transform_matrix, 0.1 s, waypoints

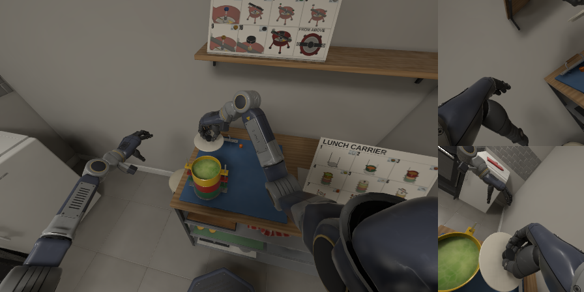R 587 -125 1106, 8 7 -99, 66 75 11, 19, tips 15 28 124, 21 63 125, 3 62 126, -13 56 122, -27 59 110. L 698 148 1017, 50 -33 -80, -68 43 -60, 96, tips 15 12 123, 21 -106 124, 4 -106 125, -13 -107 122, -28 -104 102. Base. Camera 112 -24 1563, 66 -20 -73, -29 -96 0
right matrix: -0.749 0.657 0.083 0.587 0.662 0.746 0.071 -0.125 -0.016 0.108 -0.994 1.106; gripper: 0.019; thumb: 0.015 0.028 0.124; index: 0.021 0.063 0.125; middle: 0.003 0.062 0.126; ring: -0.013 0.056 0.122; little: -0.027 0.059 0.110
left matrix: -0.542 -0.677 0.499 0.698 -0.841 0.433 -0.326 0.148 0.005 -0.596 -0.803 1.017; gripper: 0.096; thumb: 0.015 0.012 0.123; index: 0.021 -0.106 0.124; middle: 0.004 -0.106 0.125; ring: -0.013 -0.107 0.122; little: -0.028 -0.104 0.102
base: 0.000 0.000 0.000

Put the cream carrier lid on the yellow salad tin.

right matrix: -0.746 0.661 0.082 0.522 0.666 0.740 0.091 -0.097 -0.001 0.122 -0.992 1.117; gripper: 0.005; thumb: 0.016 0.046 0.119; index: 0.020 0.052 0.121; middle: 0.004 0.055 0.123; ring: -0.013 0.057 0.122; little: -0.027 0.058 0.110
left matrix: -0.538 -0.673 0.508 0.698 -0.843 0.429 -0.326 0.148 0.001 -0.603 -0.798 1.017
